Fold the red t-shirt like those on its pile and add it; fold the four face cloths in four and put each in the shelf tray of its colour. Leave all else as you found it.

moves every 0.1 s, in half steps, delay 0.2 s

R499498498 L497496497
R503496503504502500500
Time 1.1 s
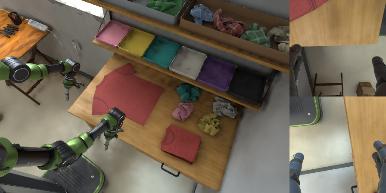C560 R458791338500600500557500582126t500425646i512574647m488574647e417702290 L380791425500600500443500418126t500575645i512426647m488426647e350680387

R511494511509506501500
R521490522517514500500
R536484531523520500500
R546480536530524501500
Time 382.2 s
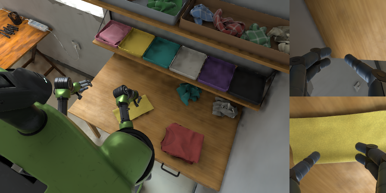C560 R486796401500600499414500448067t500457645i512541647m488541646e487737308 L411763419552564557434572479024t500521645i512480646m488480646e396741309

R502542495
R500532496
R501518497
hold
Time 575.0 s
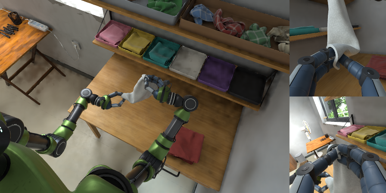C560 R510694384442510581581518556000t500493646i512509647m488505646e510729288 L474748390597484521525530408000t500507646i512494647m488496647e388742313

R523540487500514489500 L482456514537504512500
R523546487500512489500 L482456515537506512500
R523550487500512489500 L482456515537506512500
R523556487501512491500 L482454515537506512500
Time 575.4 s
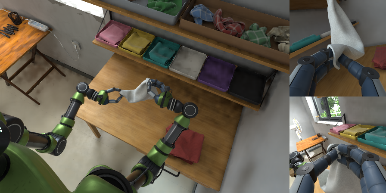C560 R515701382450512586586512549000t500493646i512509647m488505646e508732282 L471741392598488516520551416000t500507646i512494647m488496647e387742315

R521558488500512489500 L484454515538506511500
R521562488500512489500 L485454512538506511500
R517560489500512489500 L487454511539506513500
R513562491498512490500 L488454509537506513500
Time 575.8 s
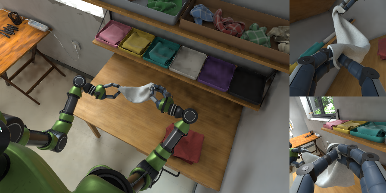C560 R519711380457514589590507543000t500493646i512509647m488505646e506734278 L469733395599492511513569429000t500507646i512494647m488496647e388741319

R506558493499510492500 L492456507537506512500
R502558495499508492500 L496458506537506512500
R499556498 L499460503537510507500
R496556500 L499460503537512503500
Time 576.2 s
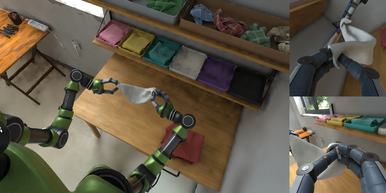C560 R521721379463517592593502537000t500493646i512509647m488505646e503737273 L467726397600498506505584446000t500507646i512494647m488496647e389740323

R491554499 L501462502539514500500
R489554500 L501462502538514498500
R485554501500498500500 L503462503536514499500
R484554502 L503462501536514499500
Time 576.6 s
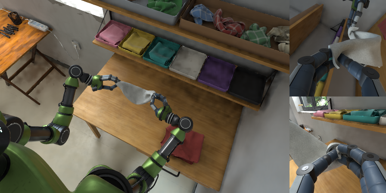C560 R521731379465518592593500536000t500493646i512509647m488505646e501738271 L467720397600499499500594465000t500507646i512494647m488496647e390738327

R480554503 L504464500536516499500
R478554504 L506464500538516498500
R474554506500498500500 L508464499538516498500
R470554505 L508464499538514498500
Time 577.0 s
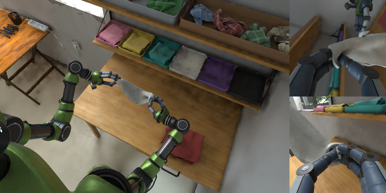C560 R518741380464517592593500537000t500493646i512509647m488505646e499739270 L468714397599500490499599486000t500507646i512494647m488496647e392737332

R466554507 L510466498536514499500
R464552507 L511466496536514499500
R468544506500498500500 L511470496530512499500
R476534505 L507478495523508500500
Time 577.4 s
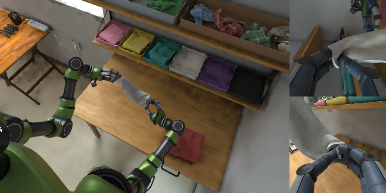C560 R513750382463517591593500537000t500493646i512509647m488505646e497739269 L470708397598503481499600508000t500507646i512494647m488496647e393735336

R485518501 L504486499515504499500
R492508501 L501494497506502500500
hold
hold
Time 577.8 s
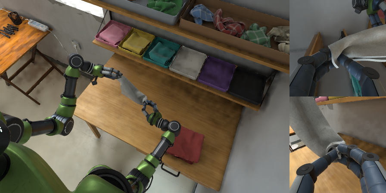C560 R509756383462517591592500538000t500493646i512509647m488505646e496739269 L471705397597505477500598521000t500507646i512494647m488496647e395734338

hold
hold
hold
Rt500513493i500490495m500492496
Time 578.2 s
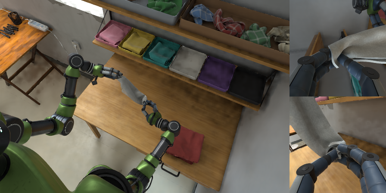C560 R509756383462517591592500538000t500493646i512509647m488505646e496739269 L471704397597505477500598521000t500507646i512494647m488496647e395733339

Rt500496498i500504498m500507499
Rt500482499i500516499m500519500
Rt500478500i500518500m500521501
Ri500515501m500517501
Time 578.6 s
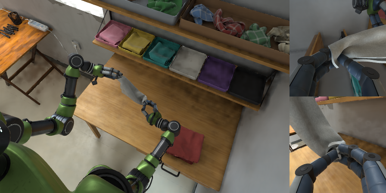C560 R509756383462517591592500538001t500491645i512511646m488508646e496739269 L471704397597505477500598521000t500507646i512494647m488496647e395733339

Rt500492500i500507500m500508500
Rt500498500m500502500
hold
hold
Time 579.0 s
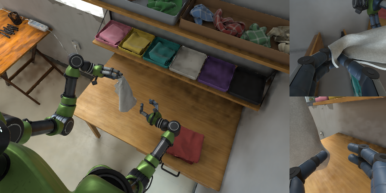C560 R509756383462517591592500538038t500472645i512527647m488527647e496739269 L471705397597505477500598521000t500507646i512494647m488496647e395733339

hold
hold
hold
hold
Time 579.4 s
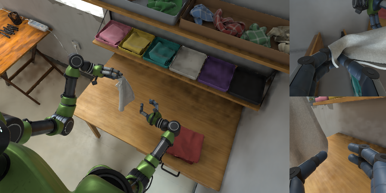C560 R509756383462517591592500538038t500472645i512527647m488527647e496739269 L471705397597505477500598521000t500507646i512494647m488496647e395733339

hold
R503498492
R508498486
R513500478
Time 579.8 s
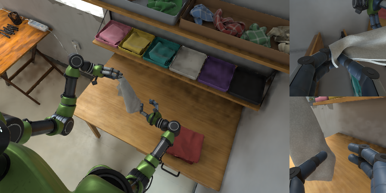C560 R509756383462517591592500538038t500472645i512527647m488527647e496739269 L471705397597505477500598521000t500507646i512494647m488496647e395733339

R516500470
R517502466502500499500
R515502462
R510504460503500501500
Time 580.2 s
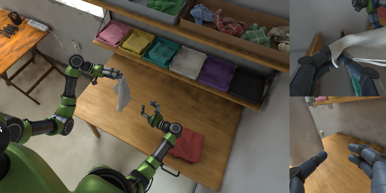C560 R511756379462517591592500538038t500472645i512527647m488527647e495740267 L471705397597505477500598521000t500507646i512494647m488496647e395733339

R508504458503500501500
R502506461505498502500
R496506463
R494506468505496502500
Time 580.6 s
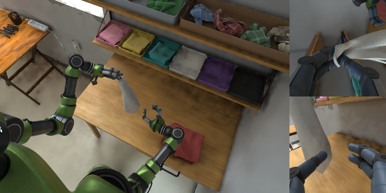C560 R514757373462516591592500538038t500472645i512527647m488527647e494741264 L471704397597505477500598521000t500507646i512494647m488496647e395733339

R492504475
R494504485503498501500
hold
R499500496
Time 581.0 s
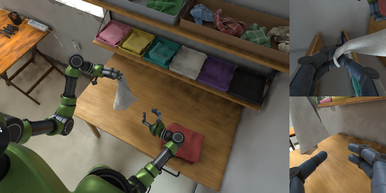C560 R513758368461513591592500540038t500472645i512527647m488527647e492741261 L471704397597505477500598521000t500507646i512494647m488496647e395733339

hold
hold
hold
hold
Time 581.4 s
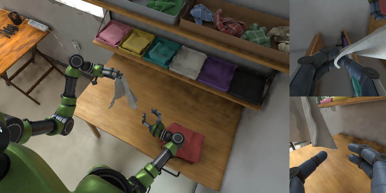C560 R513758367461513591592500540038t500472645i512527647m488527647e492741261 L471705397597505477500598521000t500507646i512494647m488496647e395733339

hold
hold
hold
hold
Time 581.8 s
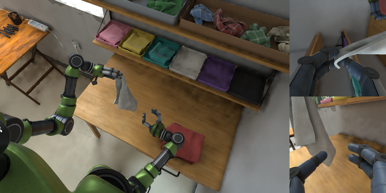C560 R513758367461513591592500540038t500472645i512527647m488527647e492741261 L471704397597505477500598521000t500507646i512494647m488496647e395733339

hold
hold
hold
hold
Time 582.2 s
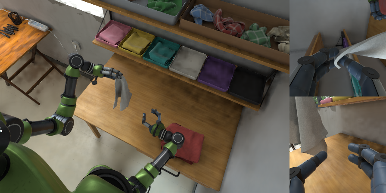C560 R513758367461513591592500540038t500472645i512527647m488527647e492741261 L471705397597505477500598521000t500507646i512494647m488496647e395733339

hold
hold
hold
hold
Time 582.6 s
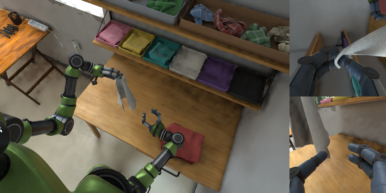C560 R513758367461513591592500540038t500472645i512527647m488527647e492741261 L471705397597505477500598521000t500507646i512494647m488496647e395733339

hold
hold
hold
hold
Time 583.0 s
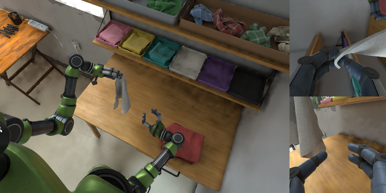C560 R513758367461513591592500540038t500472645i512527647m488527647e492741261 L471705397597505477500598521000t500507646i512494647m488496647e395733339

hold
hold
hold
hold
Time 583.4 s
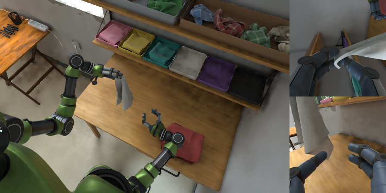C560 R513758367461513591592500540038t500472645i512527647m488527647e492741261 L471705397597505477500598521000t500507646i512494647m488496647e395733339

hold
hold
hold
hold
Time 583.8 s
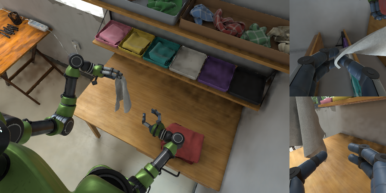C560 R513758367461513591592500540038t500472645i512527647m488527647e492741261 L471704397597505477500598521000t500507646i512494647m488496647e395733339

hold
hold
hold
hold
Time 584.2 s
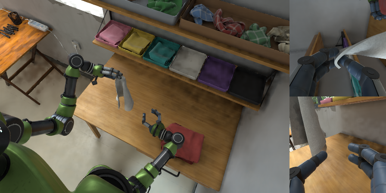C560 R513758367461513591592500540038t500472645i512527647m488527647e492741261 L471705397597505477500598521000t500507646i512494647m488496647e395733339

hold
hold
hold
hold
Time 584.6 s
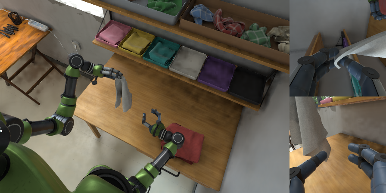C560 R513758367461513591592500540038t500472645i512527647m488527647e492741261 L471705397597505477500598521000t500507646i512494647m488496647e395733339

hold
hold
hold
hold
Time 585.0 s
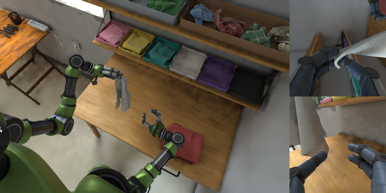C560 R513758367461513591592500540038t500472645i512527647m488527647e492741261 L471705397597505477500598521000t500507646i512494647m488496647e395733339

hold
hold
hold
hold
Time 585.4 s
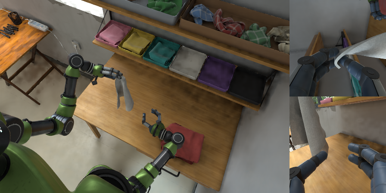C560 R513758367461513591592500540038t500472645i512527647m488527647e492741261 L471705397597505477500598521000t500507646i512494647m488496647e395733339

hold
hold
hold
hold
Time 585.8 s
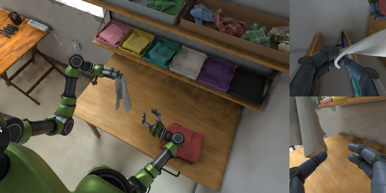C560 R513758367461513591592500540038t500472645i512527647m488527647e492741261 L471705397597505477500598521000t500507646i512494647m488496647e395733339

hold
hold
hold
hold
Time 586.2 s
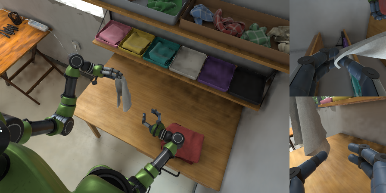C560 R513758367461513591592500540038t500472645i512527647m488527647e492741261 L471705397597505477500598521000t500507646i512494647m488496647e395733339

hold
hold
hold
hold
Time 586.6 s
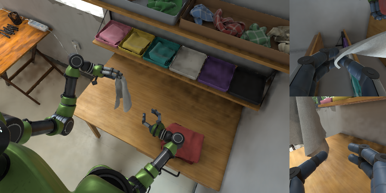C560 R513758367461513591592500540038t500472645i512527647m488527647e492741261 L471704397597505477500598521000t500507646i512494647m488496647e395733339

hold
hold
hold
hold
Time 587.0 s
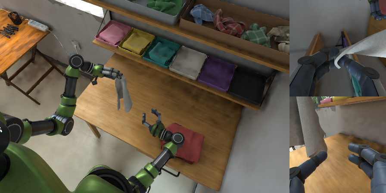C560 R513758367461513591592500540038t500472645i512527647m488527647e492741261 L471705397597505477500598521000t500507646i512494647m488496647e395733339

hold
hold
hold
hold
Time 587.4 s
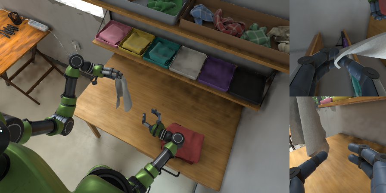C560 R513758367461513591592500540038t500472645i512527647m488527647e492741261 L471705397597505477500598521000t500507646i512494647m488496647e395733339

hold
hold
hold
hold
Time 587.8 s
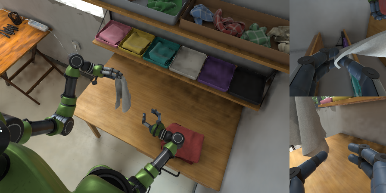C560 R513758367461513591592500540038t500472645i512527647m488527647e492741261 L471705397597505477500598521000t500507646i512494647m488496647e395733339

hold
hold
hold
hold
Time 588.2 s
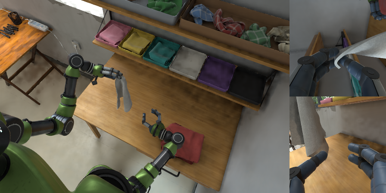C560 R513758367461513591592500540038t500472645i512527647m488527647e492741261 L471705397597505477500598521000t500507646i512494647m488496647e395733339

hold
hold
hold
hold
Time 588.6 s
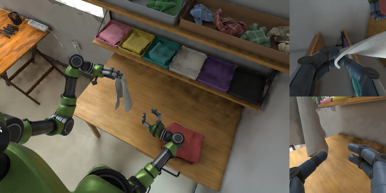C560 R513758367461513591592500540038t500472645i512527647m488527647e492741261 L471705397597505477500598521000t500507646i512494647m488496647e395733339

hold
hold
hold
hold
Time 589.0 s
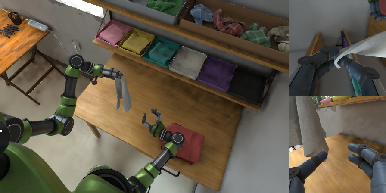C560 R513758367461513591592500540038t500472645i512527647m488527647e492741261 L471705397597505477500598521000t500507646i512494647m488496647e395733339

R495498498502502499500t500502500i500498500m500498500 L500498500
R489498498t500504499i500497499m500497499 L501498502500498500500
R480500497504504500500t500502500i500498500m500498500 L503498503502494499500
R473500496504506500500t500506499i500495499m500495499 L504498505502492499500
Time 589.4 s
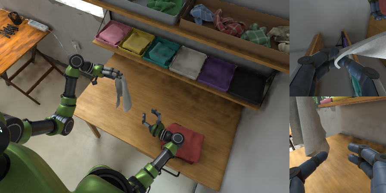C560 R512758367461512591592500539037t500473645i512526647m488526647e492741260 L471704397597505477500598521000t500507646i512494647m488496647e395733339

R468500495505506502500t500499500i500501500m500501500 L505496507500492500500
R468500495504506500500i500501500m500501500 L505496507500492500500
R470500494504506500500t500497501 L505496509500490500500
R470500494504508500500t500499501 L505496509500490500500
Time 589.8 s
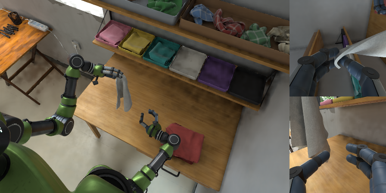C560 R508758367464510593593500537031t500476645i512524646m488524646e489742257 L472704399598505481499598521000t500507646i512494647m488496647e395734338

R470500494505508502500 L505496509500490500500
R468500495 L505496507500492500500
R470502494505506502500 L505496507500490500500
R468502495504506500500 L505496507500490500500
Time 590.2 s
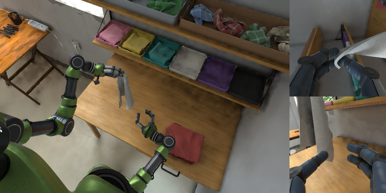C560 R503758367468508594595499532034t500474646i512525646m488525646e484743253 L473704401599505486498598521000t500507646i512494647m488496647e396734338

R468502495504508500500 L505496509502490499500
R470500494504508500500 L505498509502492499500
R470502494 L505496509500492500500
R471500496505506502500 L505496507500492500500
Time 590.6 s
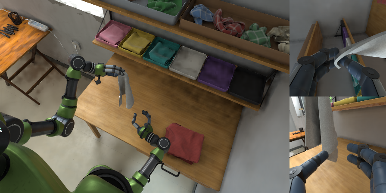C560 R498759366471505596596499529034t500474646i512525646m488525646e481743249 L474704402600505492497598521000t500507646i512494647m488496647e396734337

R471500496505506502500 L505496507500490500500
R471500496505508502500 L505498509500490500500
R470500494504508500500 L507496508500490500500
R468500495504506500500 L507496508500492500500
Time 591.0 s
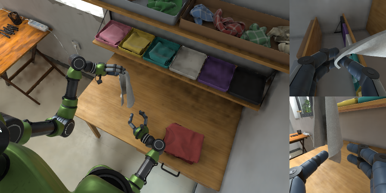C560 R493759366475502597597499525034t500474646i512525646m488525646e478743245 L475703404600505497496598521000t500507646i512494647m488496647e396734337

R468500495504506500500 L505494507502490499500
R469500497504506500500 L505496507500490500500
R468502495504506500500 L505496507500490500500
R470500494504506500500 L505496509500492500500
